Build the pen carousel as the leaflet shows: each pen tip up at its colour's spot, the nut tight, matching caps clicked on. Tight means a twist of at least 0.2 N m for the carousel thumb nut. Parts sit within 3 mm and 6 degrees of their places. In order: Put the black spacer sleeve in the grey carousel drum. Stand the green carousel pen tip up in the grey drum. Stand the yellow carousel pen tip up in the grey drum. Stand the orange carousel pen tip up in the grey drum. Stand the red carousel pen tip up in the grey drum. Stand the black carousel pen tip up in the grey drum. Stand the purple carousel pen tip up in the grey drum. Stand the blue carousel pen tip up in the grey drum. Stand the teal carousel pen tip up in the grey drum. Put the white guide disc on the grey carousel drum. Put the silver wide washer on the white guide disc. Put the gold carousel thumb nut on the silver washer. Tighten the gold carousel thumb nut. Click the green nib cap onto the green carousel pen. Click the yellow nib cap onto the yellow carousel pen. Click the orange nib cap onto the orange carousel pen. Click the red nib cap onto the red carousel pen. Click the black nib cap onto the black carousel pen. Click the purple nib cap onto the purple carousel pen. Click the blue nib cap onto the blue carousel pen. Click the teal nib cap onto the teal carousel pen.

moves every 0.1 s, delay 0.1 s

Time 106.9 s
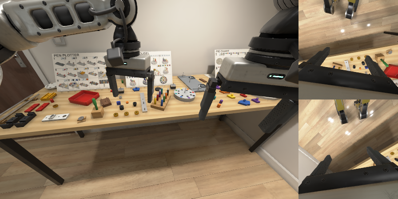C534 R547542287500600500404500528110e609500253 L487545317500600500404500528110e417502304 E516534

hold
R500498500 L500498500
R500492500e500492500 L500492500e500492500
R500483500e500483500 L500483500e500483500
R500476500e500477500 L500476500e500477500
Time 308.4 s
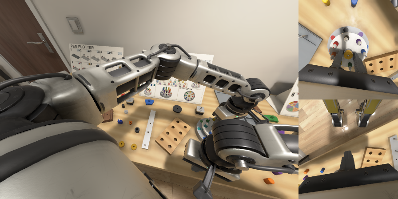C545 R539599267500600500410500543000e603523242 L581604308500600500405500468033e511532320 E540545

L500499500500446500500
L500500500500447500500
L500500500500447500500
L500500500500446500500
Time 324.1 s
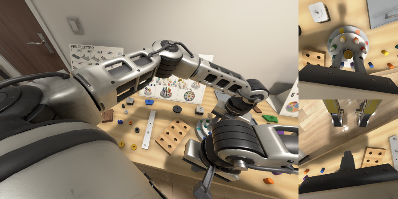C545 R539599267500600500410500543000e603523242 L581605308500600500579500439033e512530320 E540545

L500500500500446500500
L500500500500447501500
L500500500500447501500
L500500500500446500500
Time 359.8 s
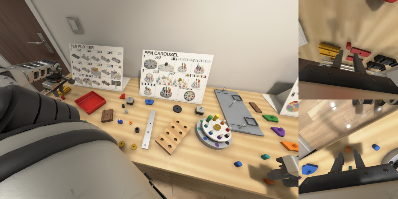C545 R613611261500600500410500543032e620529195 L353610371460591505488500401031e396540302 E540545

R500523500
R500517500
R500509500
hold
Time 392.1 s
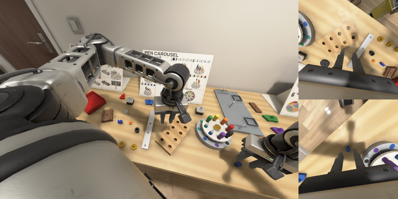C545 R593611274500600500420500560031e618528212 L520592308500600500400500495024e456531340 E540545

hold
hold
hold
R500511500
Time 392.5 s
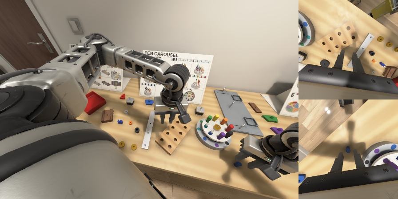C545 R593612274500600500420500560031e618528213 L520593308500600500400500495024e456531340 E540545

R500521500
R500523500
R500517500
R500509500
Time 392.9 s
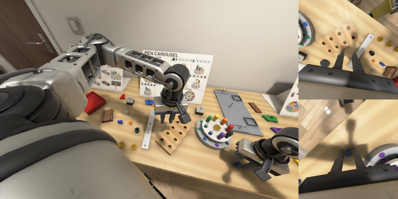C545 R593619274500600500420500560031e618532214 L520593308500600500400500495024e456531340 E540545

R500503500
hold
R500500500500500500469
hold
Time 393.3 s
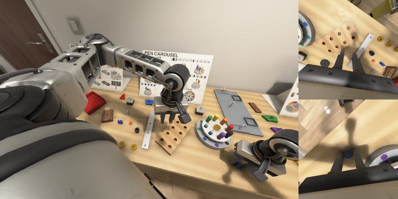C545 R593621274500600500420500560017e618533215 L520593308500600500400500495024e456531340 E540545

R500500500
hold
R500498500
R500488500
R500476500
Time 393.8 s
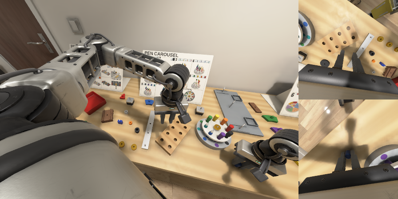C545 R593619274500600500420500560016e618532214 L520593308500600500400500495024e456531340 E540545

R500462500
R500453500
R498448502
R495451506e497474500
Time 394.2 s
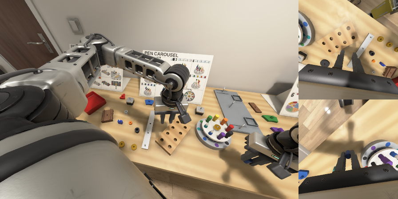C545 R593603274500600501420500560016e618526211 L520593308500600500400500495024e456531340 E540545

R484467520
R473485534
R466496542
R466499543
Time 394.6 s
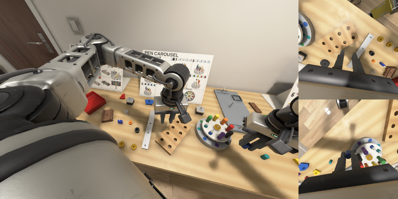C545 R584591284500600500420500560016e615518218 L520592308500600500400500495024e456531340 E540545

R468501539
R472505534
R482510523
R492513511
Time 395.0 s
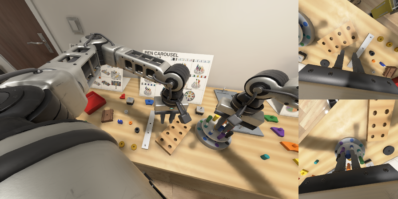C545 R572592300500600500420500560016e606520237 L520592308500600500400500495024e456531340 E540545

R499509502
R500503500
hold
hold
hold
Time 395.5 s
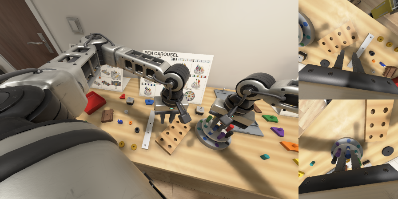C545 R571595301500600500420500560016e605522240 L520592308500600500400500495024e456531340 E540545

R500507500
R500513500
R500517500e498504503
R501517501e498504503
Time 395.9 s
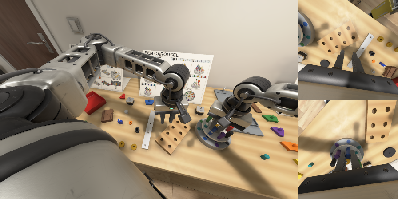C545 R571600301500600500420500560016e604524241 L520592308500600500400500495024e456531340 E540545

R501515500e499506502
R500513499e500508501
R500513498
hold
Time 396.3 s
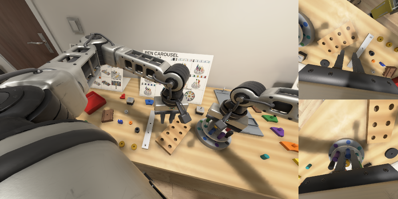C545 R571602302500600501420500560016e604525242 L520592308500600500400500495024e456531341 E540545

R500505499
R500498498
R500493499
R500489500
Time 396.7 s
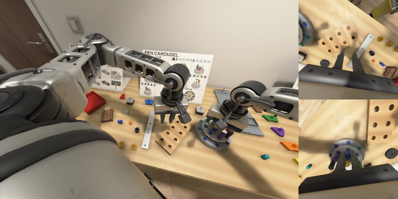C545 R571601301500600500420500560016e604524241 L520592307500600500400500495024e456531340 E540545

R500491500
hold
hold
hold
R500504500
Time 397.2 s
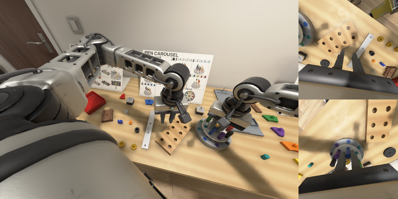C545 R571598301500600500420500560016e604523240 L520592308500600500400500495024e456531340 E540545

R500507500
R500508500
R500507500500500500510
R500505500500500500508
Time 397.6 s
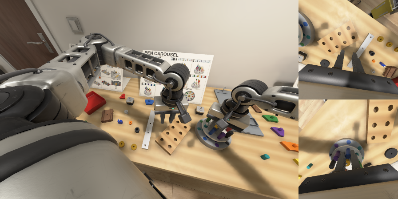C545 R571601301500600500420500560016e604524241 L520592308500600500400500495024e456531340 E540545

hold
hold
R500498500
R500489500
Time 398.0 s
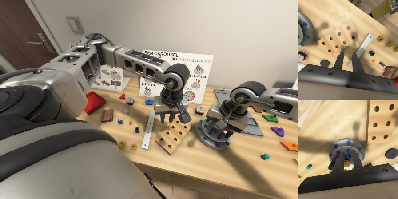C545 R571602301500600500420500560024e604525241 L520592308500600500400500495024e456531340 E540545

R503480499
R516478494500501500500
R531482488500503500500
R542489484500504500500
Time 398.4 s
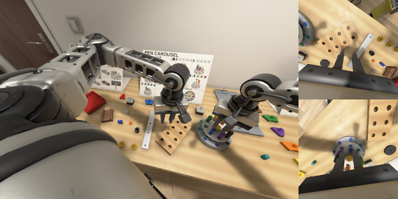C545 R575594300500600500421500561024e606522238 L520592308500600500400500495024e456531340 E540545

R547496483500504500500
R548500482499504500500
R549501482499505500507e512499474
R549501482500505500500
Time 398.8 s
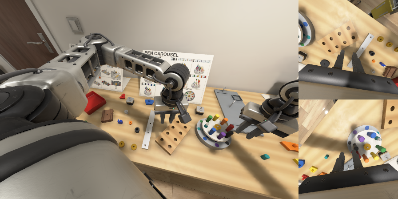C545 R597593291500600500425500566029e614521223 L520592308500600500400500495024e456531340 E540545

R549500482500504499500
R549500481500504499500
R547502482500504500500
R540513485500504500500
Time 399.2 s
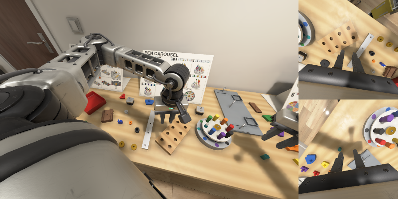C545 R618593284500600500430500571031e618522213 L520593308500600500400500495024e456531340 E540545

R530526489500503500500
R516536494
R506539498
R500531500
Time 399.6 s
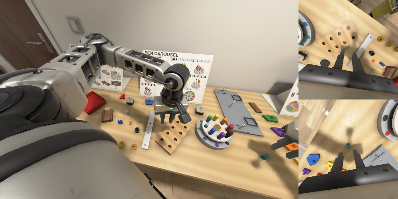C545 R626604281499600500431500573031e618527212 L520593308500600500400500495024e456531340 E540545

R500520500
R499509501e500499504
Re499496504
hold
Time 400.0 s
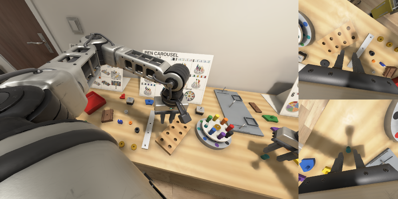C545 R626612281500600500431500573031e618530214 L520592308500600500400500495024e456531340 E540545

R500500499
hold
hold
hold
R500500500500520500500 L492504509
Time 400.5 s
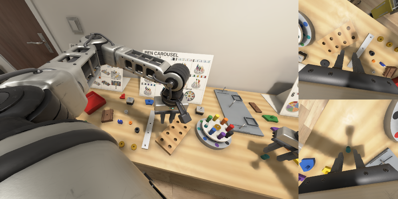C545 R626612281500600500431500573031e618530214 L520592308500600500400500495024e456531340 E540545

R500500500500539500500 L484508518
R500500500499547500500 L476512526
R500501500500544500500 L474513528
R500511500500528500500 L478511524
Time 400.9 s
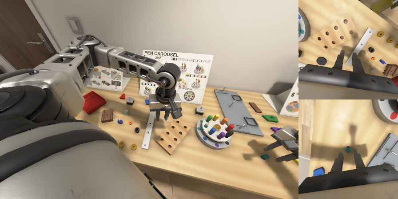C545 R626612281500600500478500597031e618530214 L512596316500600500400500495024e443533338 E540545

R500521499500511500500 L485507516
R500522499 L493504508
R500517500
R500509501
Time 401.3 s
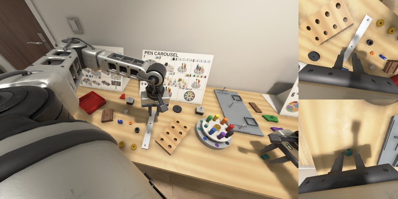C545 R626618280500600500495500600031e617534215 L507599321500600500400500495024e437533337 E540545

hold
hold
R500499500500500500469
hold
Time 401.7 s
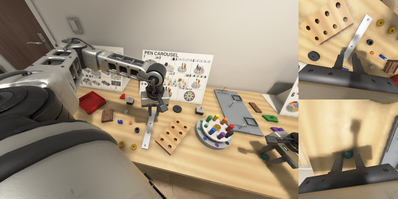C545 R626621281500600500495500600031e617535216 L507599321500600500400500495024e437533337 E540545

hold
hold
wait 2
R500498500
R500490500
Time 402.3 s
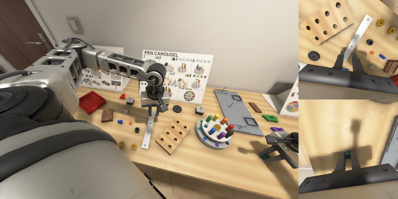C545 R626620281500600500495500600016e617535216 L507599321500600500400500495024e437533337 E540545

R500478500
R500465500
R500455500
R499450500
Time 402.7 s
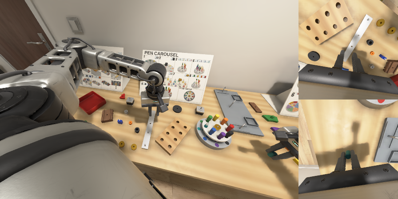C545 R626607281500600500495500600016e618528212 L507599321500600500400500495024e437533337 E540545

R495451502e499474495
R482465509e497480505
R466481518
R457493523
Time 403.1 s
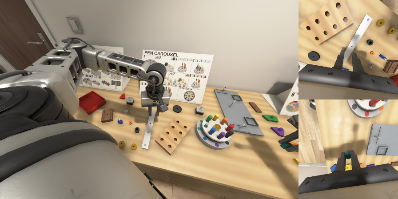C545 R621592283500600500495500600016e618521212 L507599322500600500400500495024e437534337 E540545

R454498524
R454500524
R454500524
R454500524
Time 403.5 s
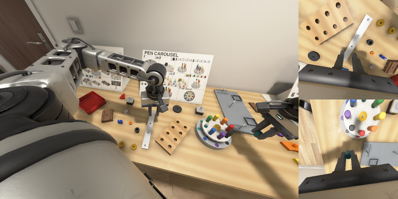C545 R599591294500600500495500600016e613520226 L507599321500600500400500495024e437533337 E540545

R453500524e483496530
R453500524
R455500524
R459502522
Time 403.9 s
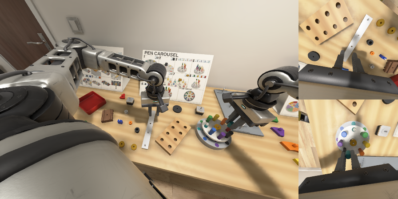C545 R582591303500600500495500600016e607519236 L507599321500600500400500495024e437533337 E540545

R464505519
R477510512
R490512505
R498509501
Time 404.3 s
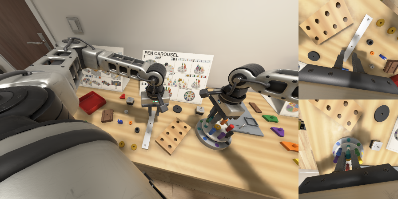C545 R569594310500600500495500600016e599521246 L507599321500600500400500495024e438533337 E540545

R500503500
hold
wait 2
R500506500
R500513500
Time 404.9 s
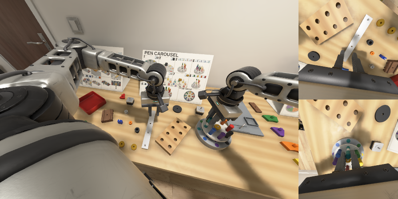C545 R569595310500600500495500600016e598522247 L507599321500600500400500495024e437533337 E540545

R500518500
R500517500
R500515500
R500513500
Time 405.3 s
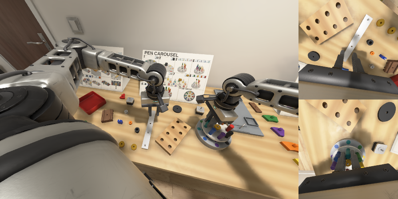C545 R569602310500600500495500600016e598526248 L507599321500600500400500495024e437533337 E540545

hold
hold
R501505499
R501498499 L500500501
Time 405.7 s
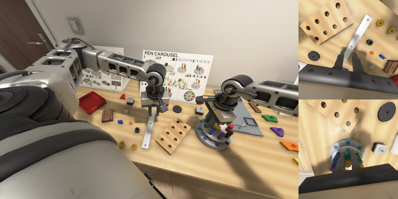C545 R569602311500600500495500600016e598526248 L507599322500600500400500495024e438534337 E540545

R500493499
R500488500
R500491500
hold
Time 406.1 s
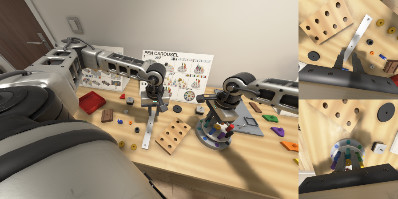C545 R569599310500600500495500600016e598524247 L507599322500600500400500495024e437533337 E540545

hold
R500504500
R500507500
R500508500
